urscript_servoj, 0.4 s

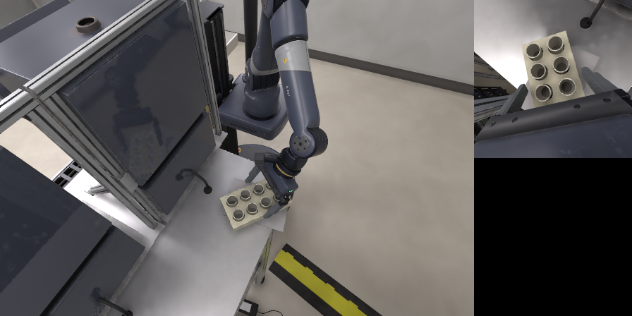R joints 52 31 93 -42 56 101, 241 -429 46, -37 -43 -82, -78 63 2, 110. Torso joints 541. Camera 359 -706 689, -30 47 -83, 89 46 -6
servoj([0.9022, 0.5445, 1.6282, -0.7347, 0.9759, 1.7673])
rq_move(0)
set_torso([0.541])

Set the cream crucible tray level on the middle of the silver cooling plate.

servoj([0.8491, 0.4275, 1.5553, -0.6603, 1.1528, 1.6686])
